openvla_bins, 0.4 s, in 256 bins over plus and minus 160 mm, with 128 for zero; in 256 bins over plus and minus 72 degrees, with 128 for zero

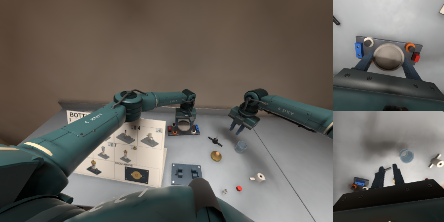R 359 102 582, 1 75 66, 54 55 -64, 24. L 107 87 685, 1 76 65, -100 -2 4, 77. Base. Head 15 41. Camera 569, 0 -75 -66

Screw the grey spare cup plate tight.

128 128 128 128 128 128 55 128 128 128 128 177 169 160 128 128 128 128 128
